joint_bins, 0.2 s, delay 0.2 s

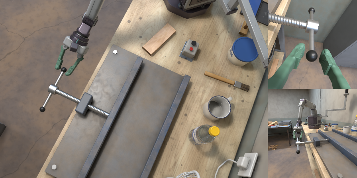R joints -9 81 76 -39 -41 13, 612 183 953, 70 52 -49, 62 -78 5, 30. Camera 532 578 1949, -14 -22 -96, -94 34 6

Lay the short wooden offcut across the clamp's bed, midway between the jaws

125 91 177 145 140 127 185
